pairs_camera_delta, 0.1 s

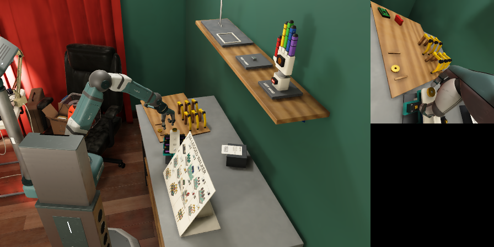R -99 12 1907, -1 89 46, 67 -34 66, 31, tips 15 16 124, 15 81 125, 7 43 74. Base. Camera 1258, 0 -81 -58

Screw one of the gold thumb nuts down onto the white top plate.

position x=+8 y=+0 z=+2 rotation rx=-0.7 ry=-2.2 rz=-7.3 grip=-3 thumb thumb_x=+0 thumb_y=+2 thumb_z=+0 index index_x=+0 index_y=-5 index_z=+0 middle middle_x=+0 middle_y=+0 middle_z=+0 | base forward=+0 left=+0 turn_left=+0.0
